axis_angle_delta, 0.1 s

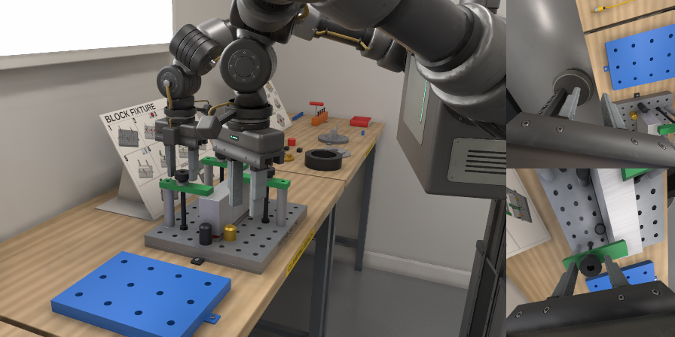R 609 -49 170, -1 -1 -100, -94 34 0, 49. L 410 260 242, 0 0 -100, 76 -65 0, 39. Base. Camera 302 903 514, 14 -94 -32, -99 -16 3

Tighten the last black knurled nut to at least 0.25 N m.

right position: 0.0 0.0 -0.1; rotation: 0.00 0.00 1.00 29.1
left position: 0.0 0.0 0.0
base: 0.0 0.0 0.0
